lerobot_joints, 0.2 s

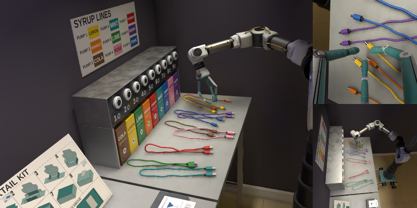R joints 104 48 -109 81 120 -95 55, 543 -324 956, -39 19 -90, 81 -39 -43, 29, tips 0 -21 199, 18 10 200, -18 10 199. Torso joints 361. Base. Camera 143 1255 1681, 40 -82 -41, -91 -39 -10
{"j1.pos": 103.5, "j2.pos": 48.5, "j3.pos": -109.1, "j4.pos": 81.1, "j5.pos": 120.3, "j6.pos": -95.4, "j7.pos": 55.5, "grip.pos": 17, "thumb_x.pos": 0.0, "thumb_y.pos": -21.1, "thumb_z.pos": 199.3, "index_x.pos": 18.3, "index_y.pos": 10.3, "index_z.pos": 199.8, "middle_x.pos": -17.9, "middle_y.pos": 10.0, "middle_z.pos": 199.1, "t1.pos": 361.2, "forward.pos": 0.0, "left.pos": 0.0, "turn_left.pos": 0.0}

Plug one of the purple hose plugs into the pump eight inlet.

{"j1.pos": 105.8, "j2.pos": 46.4, "j3.pos": -109.3, "j4.pos": 94.1, "j5.pos": 118.7, "j6.pos": -91.6, "j7.pos": 60.0, "grip.pos": 17, "thumb_x.pos": 0.0, "thumb_y.pos": -20.8, "thumb_z.pos": 199.4, "index_x.pos": 18.4, "index_y.pos": 10.8, "index_z.pos": 199.2, "middle_x.pos": -18.3, "middle_y.pos": 10.0, "middle_z.pos": 199.2, "t1.pos": 361.6, "forward.pos": -0.2, "left.pos": 0.0, "turn_left.pos": 0.0}
